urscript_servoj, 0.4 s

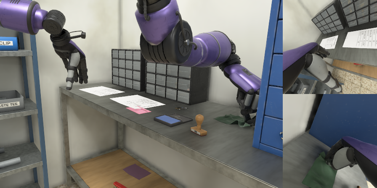R joints 27 15 28 63 -36 -102 102, 579 -866 905, 0 0 -100, -74 -67 0, 0, tips 28 77 215, 40 93 218, 11 94 218, -18 75 98, -38 73 89. L joints 63 13 -92 87 25 -74 85, 764 -26 1007, 0 0 -100, -100 0 0, 168, tips 26 19 216, 37 -182 218, 7 -183 219, -22 -184 213, -49 -181 180. Torso joints 797. Camera -349 -502 1207, 97 11 -22, 11 -99 1
servoj([0.4641, 0.2641, 0.4922, 1.0998, -0.6321, -1.7733, 1.7734]) # right
rq_move(255) # right
set_thumb([0.028, 0.077, 0.215]) # right
set_index([0.040, 0.093, 0.218]) # right
set_middle([0.011, 0.094, 0.218]) # right
set_ring([-0.018, 0.075, 0.098]) # right
set_little([-0.038, 0.073, 0.089]) # right
servoj([1.0918, 0.2308, -1.6109, 1.5195, 0.4404, -1.2970, 1.4890]) # left
rq_move(0) # left
set_thumb([0.026, 0.019, 0.216]) # left
set_index([0.037, -0.182, 0.218]) # left
set_middle([0.007, -0.183, 0.219]) # left
set_ring([-0.022, -0.184, 0.213]) # left
set_little([-0.049, -0.181, 0.180]) # left
set_torso([0.797])

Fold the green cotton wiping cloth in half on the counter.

servoj([0.4638, 0.2634, 0.4929, 1.1053, -0.6310, -1.7785, 1.7692]) # right
set_thumb([0.029, 0.089, 0.210]) # right
set_index([0.039, 0.086, 0.215]) # right
set_middle([0.010, 0.088, 0.215]) # right
set_ring([-0.018, 0.075, 0.097]) # right
